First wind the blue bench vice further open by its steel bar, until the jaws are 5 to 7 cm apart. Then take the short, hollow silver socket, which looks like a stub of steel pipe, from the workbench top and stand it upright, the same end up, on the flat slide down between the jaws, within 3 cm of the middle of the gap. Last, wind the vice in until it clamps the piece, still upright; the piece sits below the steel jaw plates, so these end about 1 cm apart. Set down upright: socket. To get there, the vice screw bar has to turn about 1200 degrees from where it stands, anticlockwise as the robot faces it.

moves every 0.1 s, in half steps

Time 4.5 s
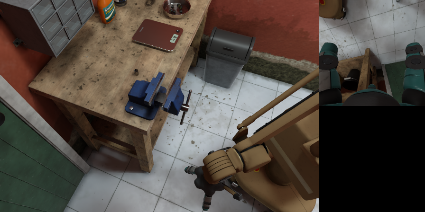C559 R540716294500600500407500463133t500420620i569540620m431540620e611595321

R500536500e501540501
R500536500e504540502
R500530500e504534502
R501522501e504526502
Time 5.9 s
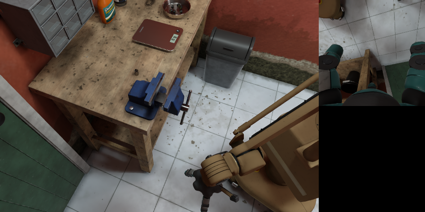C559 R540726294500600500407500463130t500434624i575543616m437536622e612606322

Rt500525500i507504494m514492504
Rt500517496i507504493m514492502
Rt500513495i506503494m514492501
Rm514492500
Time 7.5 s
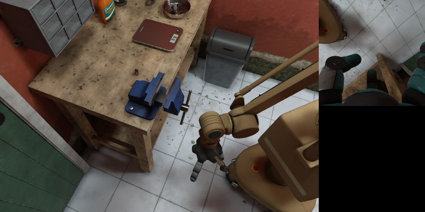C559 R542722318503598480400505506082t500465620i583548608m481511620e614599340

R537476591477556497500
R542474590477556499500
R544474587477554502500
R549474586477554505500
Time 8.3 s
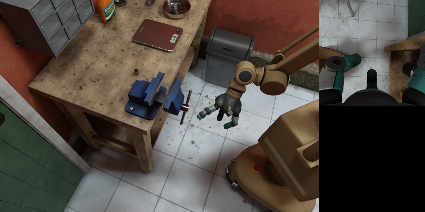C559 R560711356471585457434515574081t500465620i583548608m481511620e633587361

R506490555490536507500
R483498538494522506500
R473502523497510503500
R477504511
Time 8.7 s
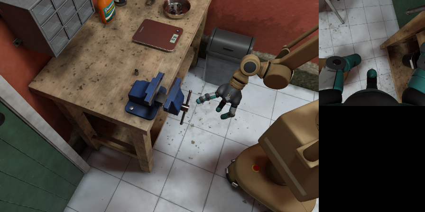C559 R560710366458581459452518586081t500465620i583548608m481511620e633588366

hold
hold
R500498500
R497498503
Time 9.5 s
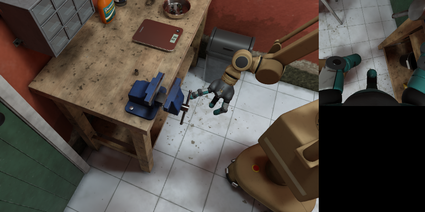C559 R551705370458581459452519586081t500465620i583548608m481511620e634588365

R464430471
R466430438
R464458410
R459494399501498501500i503502497
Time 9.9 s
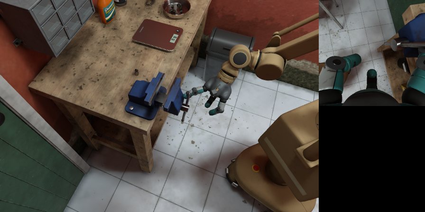C559 R543693360458581459453519586081t500465620i583548608m481511620e640583358

R464540404i503501498
R472576424i502501498
R487600463
R500612500i496498503
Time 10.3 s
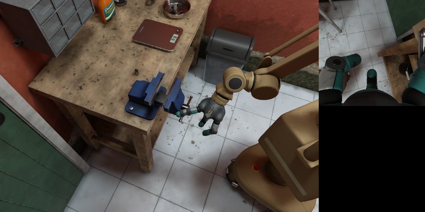C559 R538705345455580460453517587085t500465620i587550604m481511620e628589355

R524596543i496498503
R539572579i496498503
R546530600i496498503
R544486607i499499501
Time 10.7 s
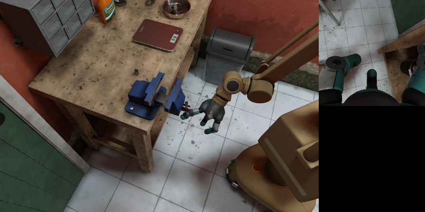C559 R543719355457581460450515585080t500465620i581547610m481511620e620597363

R533440590i504502497
R520408559i508505493
R502394514i510506492
R487396471
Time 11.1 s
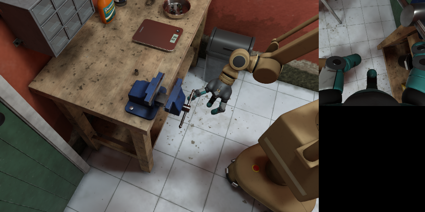C559 R549703370458581459451518585076t500465619i576544614m481511620e635587364

R472422433i509505492
R466456409i508505492
R462502399i506504494
R464542404
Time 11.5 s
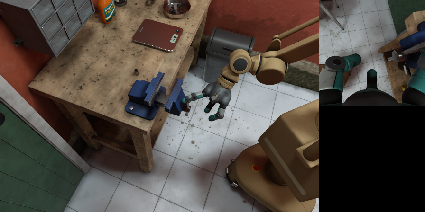C559 R542693354458581459453519586082t500465620i584549607m481511620e639583356

R476580431
R490606463
R507610507i497498503
R526596547
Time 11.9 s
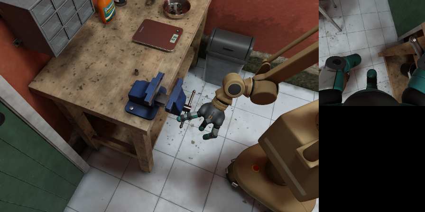C559 R540712345456580460452517586084t500465619i587550604m481511620e624592356

R539564582i496498503
R545528603i496498503
R543478606i497498502
R534436591
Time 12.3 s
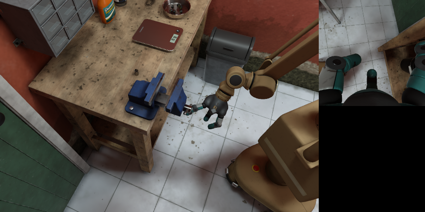C559 R547719360457581460449515585077t500465619i578545612m481511620e623595365

R517408553i507504494
R504400518i509505493
R499432499
R500474497i508505493
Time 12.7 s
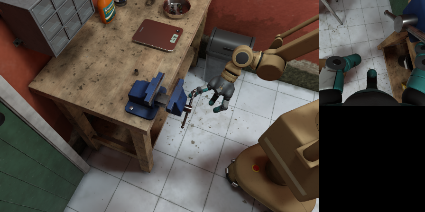C559 R551700369458581459452518586079t500465619i580546611m481511620e638585363

Ri505503495
Ri502501498
R500494494
R487470466
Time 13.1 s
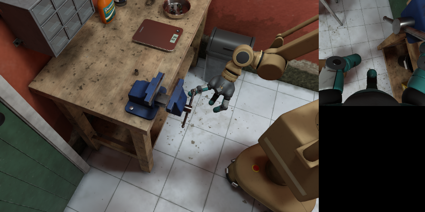C559 R550699369458581459452518586081t500465619i582548609m481511620e638585362

R475448433
R466464406i504502497
R460502394
R466546406i503502497
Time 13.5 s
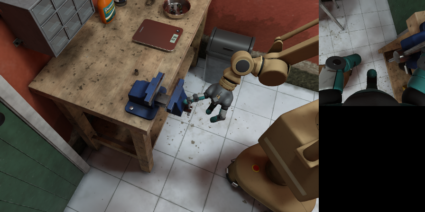C559 R544694352458581459454519587083t500465619i585549606m481511620e640583355

R476580431
R491602473i497498502
R507610513i496498503
R527592554i496498503
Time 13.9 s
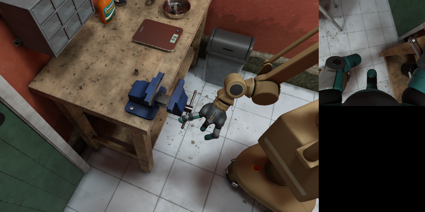C559 R541712345456580460452517586083t500465619i585549606m481511620e624592356

R542564585i496498503
R547520602i497498502
R541478604i501500500
R529434583i506504495
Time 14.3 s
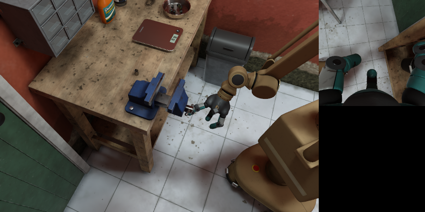C559 R549718360457581460450516585076t500465619i576544613m481511620e624594366

R516406551
R498394504i510506491
R485400464i511506491
R472426427
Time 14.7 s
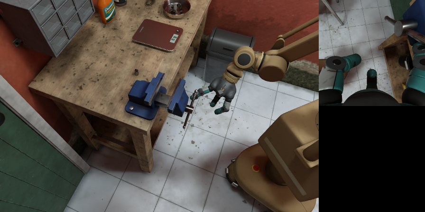C559 R551697366459581459452518586076t500465619i577544613m481511620e640583360

R463460406
R459508399i506503494
R466550406i502501498
R478584436i498499501
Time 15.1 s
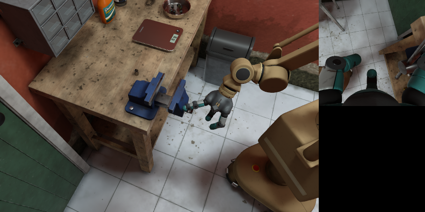C559 R543697347457581460453518586084t500465619i587550604m481511620e638584354

R491606473i497498503
R509606519
R528592559i496498503
R540556589
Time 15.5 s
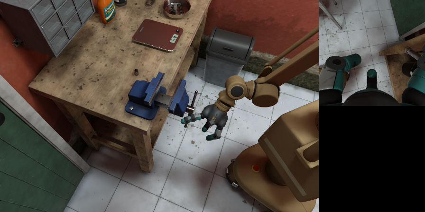C559 R544717347456580460451516585083t500465619i585549606m481511620e621594358

R544516604i496498503
R540468603
R530430584i504502496
R514404544i509505493
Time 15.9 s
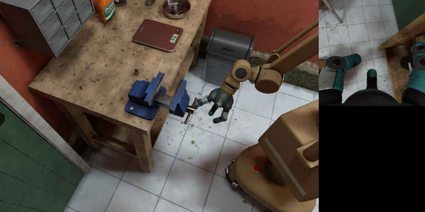C559 R553712366458581459450516585074t500465619i574543615m481511620e629591366

R499394501i509505493
R483404459
R474424429i509505492
R471458423
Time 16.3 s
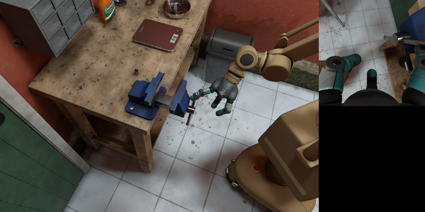C559 R550693361458581460453519586079t500465619i580546611m481511620e644581357

R475486433i506503495
R487500460i503502497
R498502486i503502497
Ri502501498
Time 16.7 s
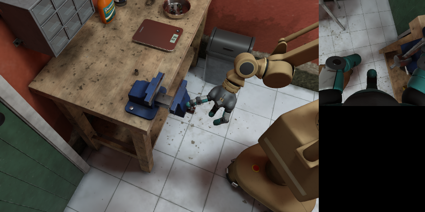C559 R547692351458581459453518586083t500465619i585549607m481511620e644581354

Ri501501499
R504496502i499500500
R525484503i499499501
R547466505
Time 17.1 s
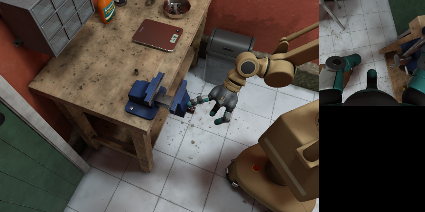C559 R549690352458581459452518586082t500465619i584549607m481511620e646580354

R542436504i499499501
R520412506
R490406515506502500500
R464414529510504499500i501500500
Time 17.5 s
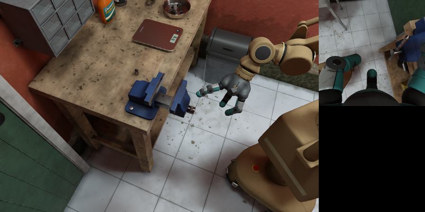C559 R554674354458582461452517586081t500465619i583548608m481511620e663576350

R439440547513504499500
R423468562516504499500
R413488569516506499500i500500499
R412498570516506499500i501501498
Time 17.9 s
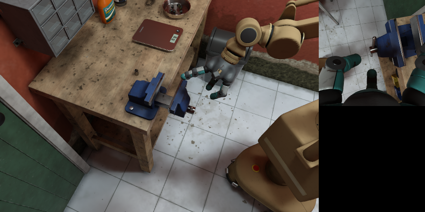C559 R539665366458586471455509589082t500465619i584549608m481511620e655577352

R412500570514506498500i501500499
R415500570514506498500i499500500
R416500569516506499500
R416500569516506499500
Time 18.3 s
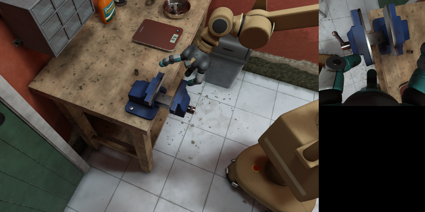C559 R523665379459589480459502591082t500465619i584548608m481511620e640583358

R415500570516506499500
R415500570516506499500
R415502570514506498500i501501499
R413506569516506496500
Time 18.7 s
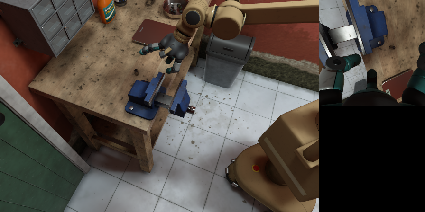C559 R503665395460591492462492592080t500465619i582547609m481511620e624593364

R412516564516506496500
R412526556516506499500
R421542545513504499500i501501499
R433552531510504499500
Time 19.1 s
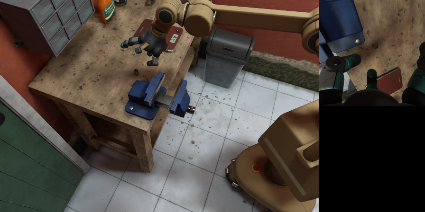C559 R485671408463593503465484592081t500465619i583548608m481511620e608611370

R449552521
R460546513
R470536509
R476528506
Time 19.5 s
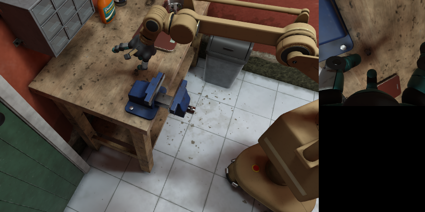C559 R476680411463593505466482592081t500465619i583548608m481511620e599626373

R487516504
hold
hold
hold
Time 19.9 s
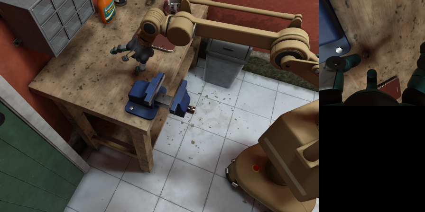C559 R474683412463593505466481592081t500465619i583548608m481511620e597630373

hold
R494520506
R490542510
R487550512
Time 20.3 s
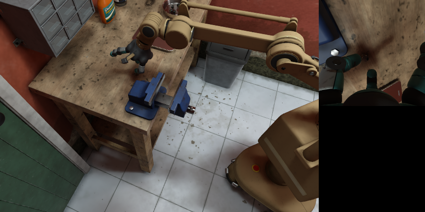C559 R472689413463593505466481592081t500465619i583548608m481511620e596634374

R490544510
R493536507
R494532503
R499524499
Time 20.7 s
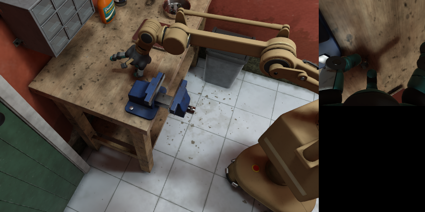C559 R471696414463593505467481592081t500465619i583548608m481511620e594641375

R502518496
R502512493
R499508493
hold
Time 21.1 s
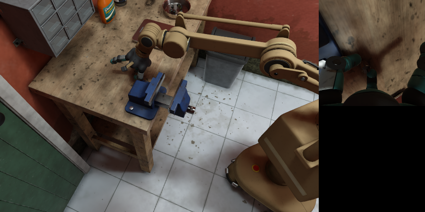C559 R471699413463593505466481592081t500465619i583548608m481511620e594641375

R501500499
hold
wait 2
Rt500504501
hold
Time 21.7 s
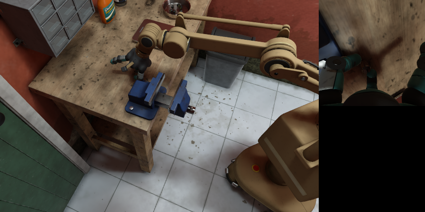C559 R471699413463593505466481592081t500466620i583548608m481511620e594640374

hold
Rt500504501
hold
Rt500504500
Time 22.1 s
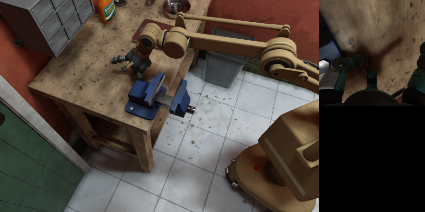C559 R471699413463593505467481592078t500470621i583548608m481511620e594640374

Rt500504500
Rt500504500
Rt500504500
Rt500504500
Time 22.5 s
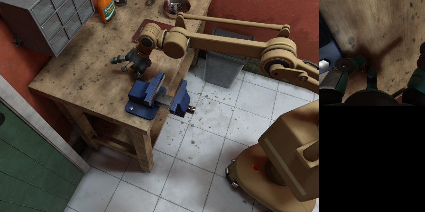C559 R471699413463593505466481592075t500474621i583548608m481511620e594640374

Rt500504500
Rt500504500
hold
Rt500504500m502499500
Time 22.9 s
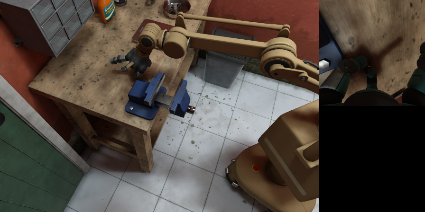C559 R471699413463593505466481592073t500478622i583548608m480511621e594640374

Rt500505499
Rt500507497
R500496500t500510495m503498499
R504480499
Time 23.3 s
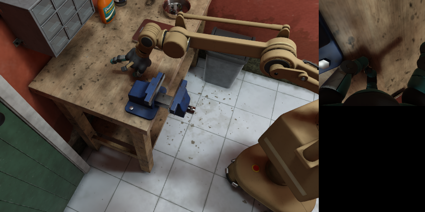C559 R471699413463593505467481592072t500481621i583548608m479512622e594640374

R509458497
R510434496t500499499m502499498
R509420497t500496500m503498498
R509408495503506500500
